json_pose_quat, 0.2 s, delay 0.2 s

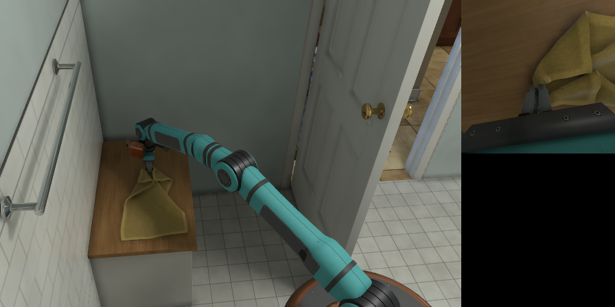R 712 -907 447, 3 -1 -100, 0 100 -1, 4. Camera 625 625 1784, -14 -76 -63, -99 14 5
{"arm": {"position": [0.712, -0.907, 0.447], "rotation": [0.013, -0.001, 1.000, -0.006], "gripper": 0.004}}

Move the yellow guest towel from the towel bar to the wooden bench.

{"arm": {"position": [0.713, -0.907, 0.447], "rotation": [0.013, -0.001, 1.000, -0.005], "gripper": 0.040}}
